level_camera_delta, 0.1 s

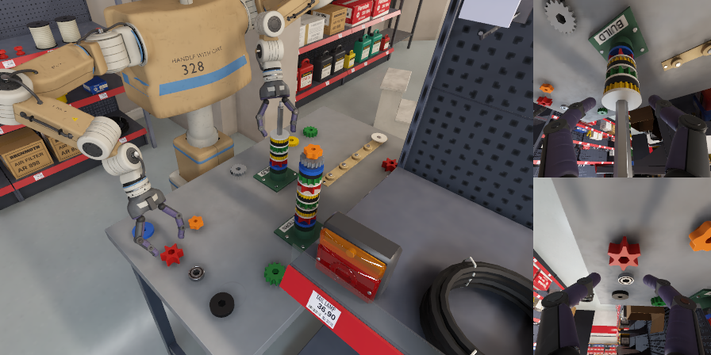R -248 688 556, 37 87 -34, 68 0 73, 60, tips 0 -39 146, 0 38 147. L 42 567 900, 13 87 -47, 96 1 28, 75, tips 0 46 146, 0 -46 147. Base. Camera 754, 0 65 76, 100 -1 0

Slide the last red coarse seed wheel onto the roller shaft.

R500500500500500500501t500500500i500500499 L495488519500500500500t500500500i500500500
